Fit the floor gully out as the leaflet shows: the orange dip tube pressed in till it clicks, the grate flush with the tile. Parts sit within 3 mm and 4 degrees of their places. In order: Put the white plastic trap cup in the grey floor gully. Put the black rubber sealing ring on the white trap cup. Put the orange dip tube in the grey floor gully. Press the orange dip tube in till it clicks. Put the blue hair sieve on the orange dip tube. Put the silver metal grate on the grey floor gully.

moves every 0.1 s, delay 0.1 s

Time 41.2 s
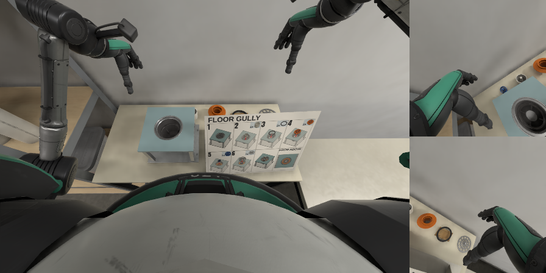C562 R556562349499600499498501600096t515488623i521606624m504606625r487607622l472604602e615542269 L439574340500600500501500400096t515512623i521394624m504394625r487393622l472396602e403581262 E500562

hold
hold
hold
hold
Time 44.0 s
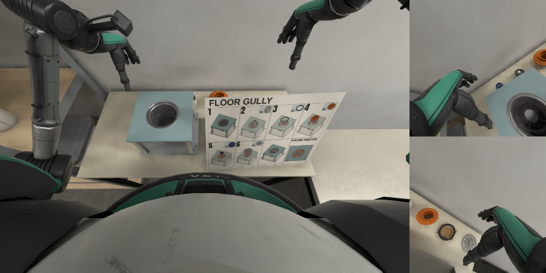C564 R556561346499600499498501600096t515488623i521606624m504606625r487607622l472604602e617540267 L439572336500600500501500400096t515512623i522395624m504394625r487409622l473403606e402580261 E500562

Lr503539450l506550456
Ll503523457
Lr501501488l500502475
Lr500500496l500500494
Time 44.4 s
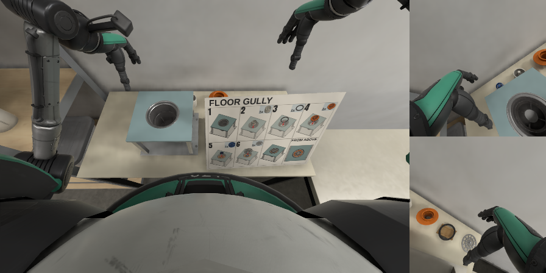C564 R556561346499600499498501600096t515488623i521606624m504606625r487607622l472604602e617540267 L439573336500600500501500400096t515512623i523394624m506394625r490461571l479462565e402580261 E500562

L501501501500501500500t500497501i501507501m500504500r500499496l500499496
L504502502500504500500t500491501i501512501m500509500
L508504505500509500500t500489501i500514501m500512500
L512505508500513500500t500488500i500512500m500512500
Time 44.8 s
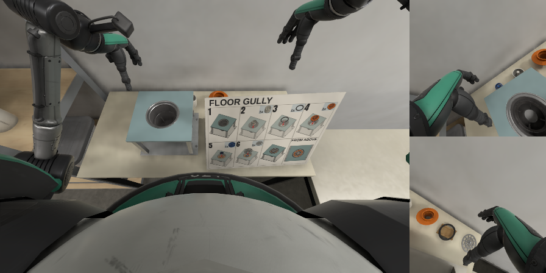C564 R556561346499600499498501600096t515488623i521606624m504606625r487607622l472604602e617540267 L440573337500600500498500400089t515506624i524404625m506400625r490460567l478461560e402580261 E500562

L514506510500516500500t500488500i500511500m500512500
L516506511500517500500t500488500i500511500m500512500
L516507510500517500500t500486500i500511500m500512500
L516507510500517499500t500488500i500511500m500512500
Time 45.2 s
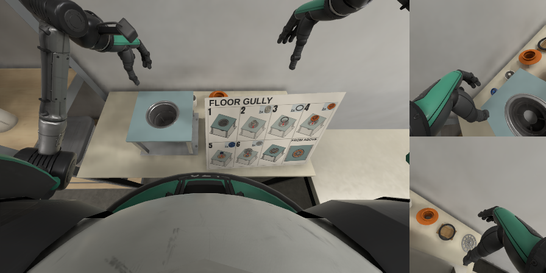C564 R556561346499600499498501600096t515488623i521606624m504606625r487607622l472604602e617540267 L446575341499600499476499403060t515492624i524418626m506415625r490460566l478461559e403580263 E500562

L516507510501517499500t500489500i500505500m500510500
L516506510501517499500t500497500i500504500m500505500
L517506510500517500500t500498500m500503500
L517507510500517500500i500502500
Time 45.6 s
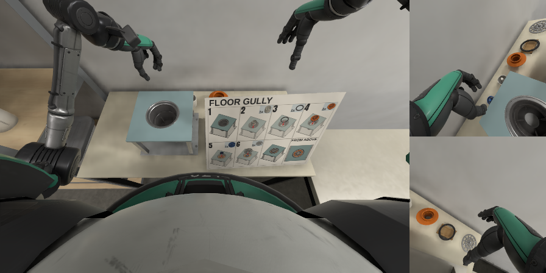C564 R556561346499600499498501600096t515488623i521606624m504606625r487607622l472604602e617540267 L453578345500600500454500411040t515481624i524427626m506426625r490460566l478461559e405579266 E500562

L517507510500517500500t500493499i500505499m500504499r500500498l501500499
L516507509500517499500t500498500i500501500m501501500r500500499l501500500
L516506510501517499500i500499500
L516506510501517500500r500500501l500500501
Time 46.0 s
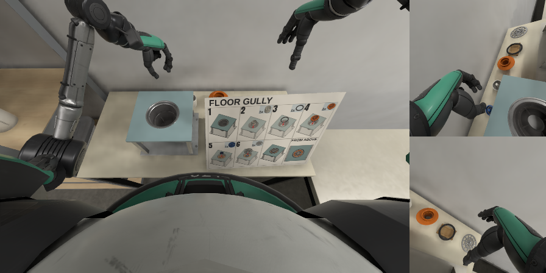C564 R556561346499600499498501600096t515488623i521606624m504606625r487607622l472604602e617540267 L459581349500600499434499425033t515477624i524430625m506429625r490460565l479461559e408578271 E500562

L517505511500517500500m500499500
L517505512500517500500
L517506512500517499500
L516507511500517500500
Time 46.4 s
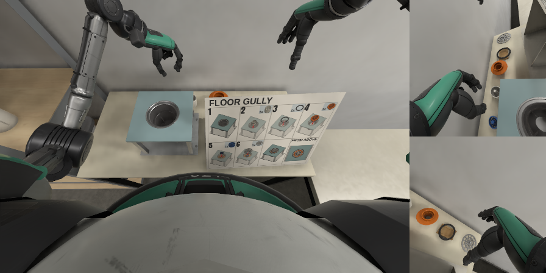C564 R556561346499600499498501600096t515488623i521606624m504606625r487607622l472604602e617540267 L466583354499600500418499443036t515479624i524428625m507428625r490460566l479461560e412576276 E500562

L515507510500517500500
L516507510501517500500
L517506510501516499500
L516505509500515500500
